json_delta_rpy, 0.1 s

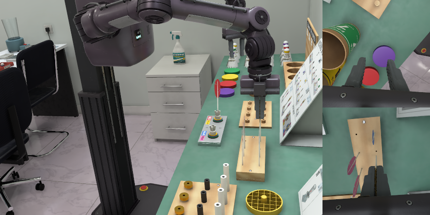R 606 -187 153, 0 -2 -100, 99 14 0, 1. L 426 308 206, 0 0 -100, -81 -59 0, 36. Camera 771 -1191 618, -41 83 -38, 91 40 -11

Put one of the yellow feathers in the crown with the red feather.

{"right": {"position": {"x": -8.0, "y": 8.1, "z": 0.5}, "rotation": {"roll": 0.3, "pitch": -0.5, "yaw": 0.0}, "grip": 0.00}}
